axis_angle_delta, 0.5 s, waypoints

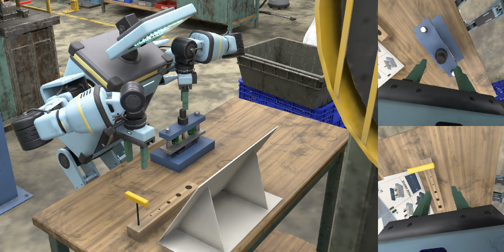R 466 -371 217, 0 0 -100, -100 5 0, 50. L 351 37 226, 0 -1 -100, -63 77 0, 68. Base. Camera 1266 -1248 940, -51 73 -46, 82 57 -1

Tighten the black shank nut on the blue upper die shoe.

right position: 0.0 0.1 0.0; rotation: -0.04 -0.75 -0.66 0.4
left position: 3.8 6.6 2.1; rotation: 0.34 -0.81 -0.48 0.1; gripper: 7.2
base: 0.0 0.0 0.0
